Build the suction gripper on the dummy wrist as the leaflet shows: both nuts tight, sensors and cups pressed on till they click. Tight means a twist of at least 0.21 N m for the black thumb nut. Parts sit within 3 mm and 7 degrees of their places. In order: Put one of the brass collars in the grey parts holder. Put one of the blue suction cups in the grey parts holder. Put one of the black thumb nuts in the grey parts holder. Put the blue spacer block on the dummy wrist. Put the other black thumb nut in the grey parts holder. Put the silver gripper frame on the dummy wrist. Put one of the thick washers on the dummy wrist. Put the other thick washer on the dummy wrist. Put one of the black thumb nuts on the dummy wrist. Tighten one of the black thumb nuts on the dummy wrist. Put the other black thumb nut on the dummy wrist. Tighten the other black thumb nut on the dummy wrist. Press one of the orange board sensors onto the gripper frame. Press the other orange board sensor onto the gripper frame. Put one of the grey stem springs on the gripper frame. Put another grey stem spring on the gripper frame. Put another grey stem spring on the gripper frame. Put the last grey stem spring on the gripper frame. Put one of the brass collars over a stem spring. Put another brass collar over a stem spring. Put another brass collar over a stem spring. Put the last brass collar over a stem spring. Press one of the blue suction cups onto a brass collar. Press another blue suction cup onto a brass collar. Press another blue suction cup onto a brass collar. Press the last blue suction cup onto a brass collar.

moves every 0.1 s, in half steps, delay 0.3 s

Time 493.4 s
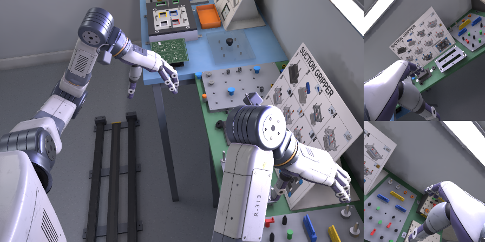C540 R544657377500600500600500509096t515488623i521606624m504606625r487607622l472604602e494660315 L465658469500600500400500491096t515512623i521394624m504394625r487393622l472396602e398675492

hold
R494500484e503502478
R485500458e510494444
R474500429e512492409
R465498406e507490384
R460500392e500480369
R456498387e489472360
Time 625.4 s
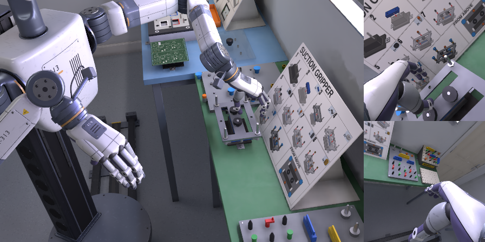C540 R449657401500600500589500454096t515488623i521606624m504606625r487607622l472604602e367648371 L533714508500600499401500517054t516482624i524412626m506413625r490460566l479461559e491648593

L453500526
L448500520t489498500i500509500m500505500
Lt489504501i500501500m500501500
L488500507t496496500i500501500m500501500r500500499l500500499
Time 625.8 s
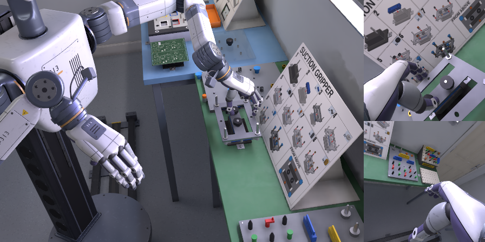C540 R449657401500600500589500454096t515488623i521606624m504606625r487607622l472604602e366648371 L528714511500600499401500516048t526481624i524418626m506419625r490460566l479461559e489649597

Lt500490498i500503499m500504499r500500497l500500497
Lt499502500i500501500m500502500r499500500l500500501
Ll500500501
Lm500499501r500500502
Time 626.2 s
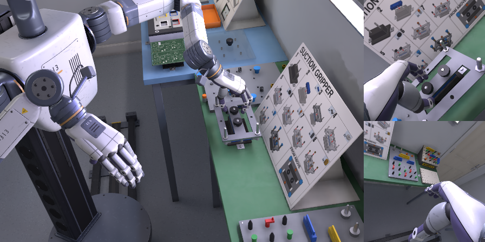C540 R449657401500600500589500454096t515488623i521606624m504606625r487607622l472604602e367648371 L522714514500600499401500516042t516480624i524423626m506423625r490460566l479461559e487649600

L500498500
L500498500
L500498500502476501500e512494479
L500498500502432501500
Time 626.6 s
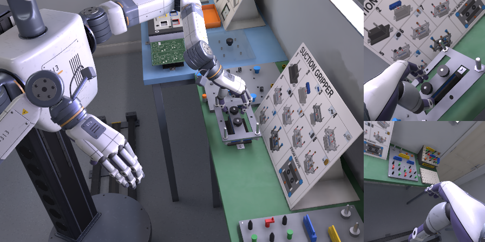C540 R449657401500600500589500454096t515488623i521606624m504606625r487607622l472604602e367648371 L522714514500600500401500516044t515482625i524423626m506424625r490460566l479461559e487649600

L499498497501422498500
L501498496501450498500
hold
L499500502
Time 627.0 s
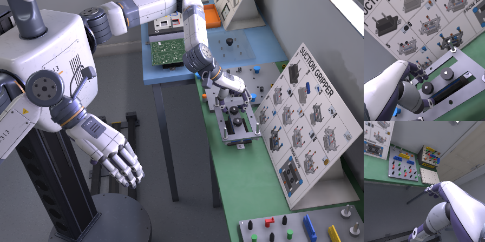C540 R449657401500600500589500454096t515488623i521606624m504606625r487607622l472604602e367649371 L522714514499600500401499489044t515483625i524423626m506423625r490460566l479461559e489649595

Lt500487500i500513500m500512500
hold
Lt500487500i500514500m500513500
Lt500495500i500502500m500506500
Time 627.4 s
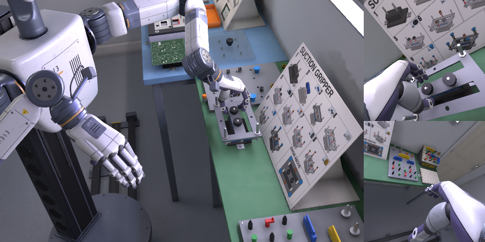C540 R449657401500600500589500454096t515488623i521606624m504606625r487607622l472604602e367648371 L522714514500600500403500475044t515482625i524424626m506424625r490460566l479461559e492650589

Lt501494498i499506498m500503498
Lt502482494i498511496m500508496r500500497l500500498
L498502499500524500500t503473489i497516494m499512493l501500497e491492520
L500500500500566500500t503473490i498516495r500500497
L500500500499600502500t503472489i498518494m500513495r500500497l501499497
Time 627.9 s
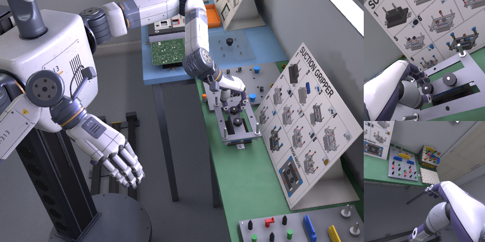C540 R449657401500600500589500454096t515488623i521606624m504606625r487607622l472604602e367648371 L522714514500600500403500475023t515472625i524434626m506435626r490460566l479461559e492650590

L500500500499614502500t502470488i498519494m501513495r500500497
Re502500501 L499500497498608499500t498471487i497520493r500500497l500500498e454490568
L498500496498596499500t495471488i496519493m500511495r500500497l500500498
L496500495499588502500t492473489i496519494m500509496l500500498
